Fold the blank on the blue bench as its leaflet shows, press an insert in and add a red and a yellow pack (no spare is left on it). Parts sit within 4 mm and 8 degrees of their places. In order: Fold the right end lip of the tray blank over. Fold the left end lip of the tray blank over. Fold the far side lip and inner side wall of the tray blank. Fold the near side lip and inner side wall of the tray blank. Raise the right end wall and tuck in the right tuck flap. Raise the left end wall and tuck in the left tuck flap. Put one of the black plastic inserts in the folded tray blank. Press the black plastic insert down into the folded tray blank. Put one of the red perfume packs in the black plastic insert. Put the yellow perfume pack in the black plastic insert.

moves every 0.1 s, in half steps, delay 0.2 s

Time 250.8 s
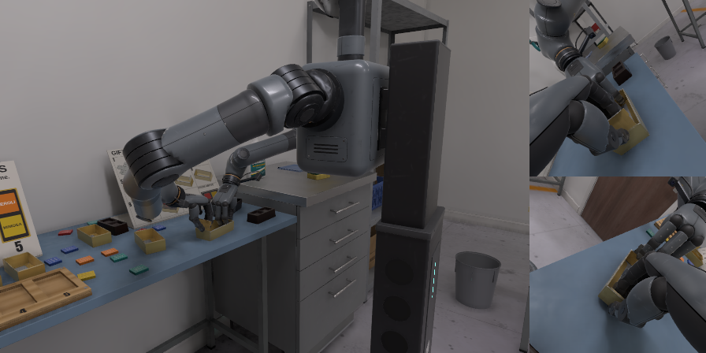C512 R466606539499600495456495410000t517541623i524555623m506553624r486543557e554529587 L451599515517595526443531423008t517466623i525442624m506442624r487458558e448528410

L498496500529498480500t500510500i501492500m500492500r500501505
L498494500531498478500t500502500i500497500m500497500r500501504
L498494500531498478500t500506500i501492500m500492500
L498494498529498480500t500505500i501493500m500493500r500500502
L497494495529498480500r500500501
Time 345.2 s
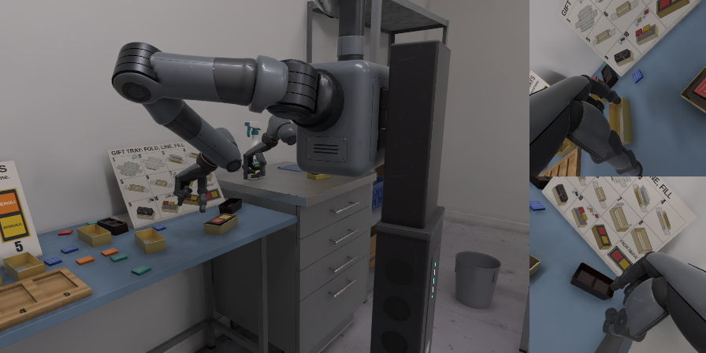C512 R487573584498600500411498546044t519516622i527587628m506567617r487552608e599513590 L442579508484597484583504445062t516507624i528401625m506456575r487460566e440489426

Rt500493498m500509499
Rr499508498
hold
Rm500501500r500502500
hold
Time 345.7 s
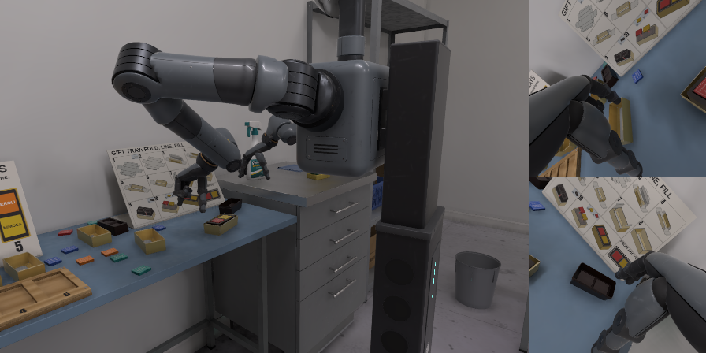C512 R487573584498600500411498546096t517488622i529603625m506606624r482606621e599513590 L442579508484597484583504445062t516507624i528401625m506456575r487460566e440489426

hold
hold
hold
hold
hold
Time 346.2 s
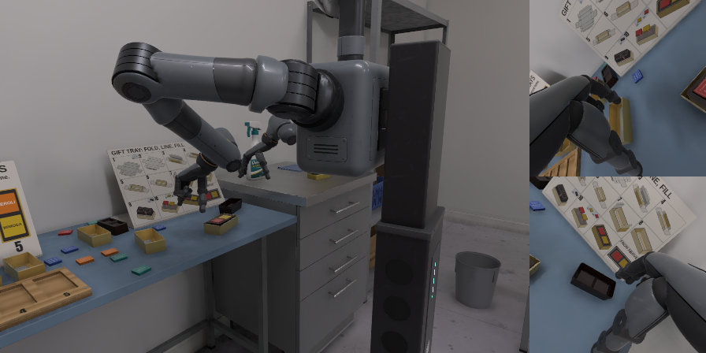C512 R487573584498600500411498546096t517488622i529603625m506607624r482607621e599513590 L442579508484597484583504445062t516507624i528401625m506456575r487460566e440489426

hold
hold
hold
hold
hold
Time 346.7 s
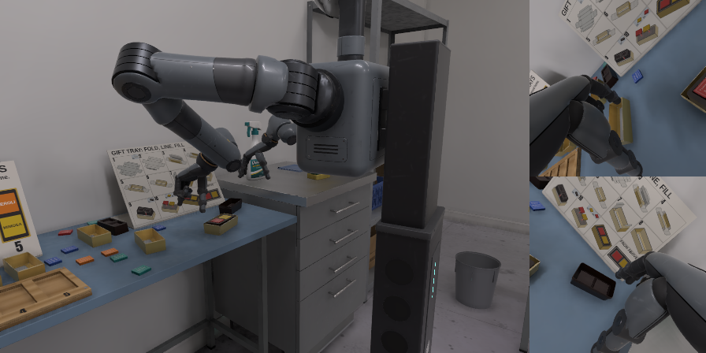C512 R487573584498600500411498546096t517488622i529603625m506607624r482607621e599513590 L442579508484597484583504445062t516507624i528401625m506456575r487460566e440489426

done
